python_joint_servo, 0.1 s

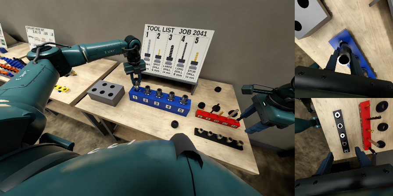R joints 96 69 -95 119 -88 90 -36, 389 -293 991, 0 0 -100, 100 -6 0, 60. L joints 87 40 -89 82 -92 89 -98, 538 226 958, 0 0 -100, 64 -77 0, 31. Torso joints 411. Base. Head 17 48. Camera 105 23 1337, 63 19 -75, 29 -96 0
right.servo_j([1.682, 1.198, -1.657, 2.073, -1.528, 1.565, -0.637])
right.gripper.move(0.060)
left.servo_j([1.516, 0.690, -1.549, 1.423, -1.613, 1.551, -1.709])
left.gripper.move(0.031)
torso.move(0.411)
base.move(0.000, 0.000, 0.000)
head.move(0.296, 0.845)

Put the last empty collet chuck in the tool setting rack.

right.servo_j([1.682, 1.200, -1.657, 2.075, -1.528, 1.566, -0.636])
left.servo_j([1.480, 0.689, -1.561, 1.419, -1.636, 1.512, -1.712])
left.gripper.move(0.000)
